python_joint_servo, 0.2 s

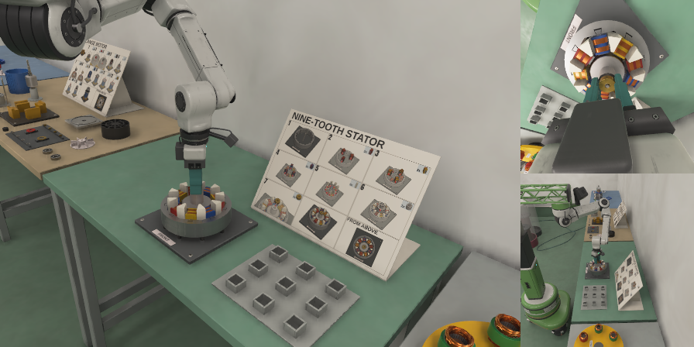R joints -28 102 131 128 -73 -50 123, 591 -89 118, 0 0 -100, 70 72 0, 28. Torso joints 567. Base. Camera -1 -755 616, 70 55 -46, 64 -77 5
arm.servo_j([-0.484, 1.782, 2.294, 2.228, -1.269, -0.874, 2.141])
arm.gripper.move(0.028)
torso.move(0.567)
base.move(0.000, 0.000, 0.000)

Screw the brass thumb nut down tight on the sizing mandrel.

arm.servo_j([-0.466, 1.799, 2.312, 2.227, -1.273, -0.850, 2.253])
arm.gripper.move(0.043)
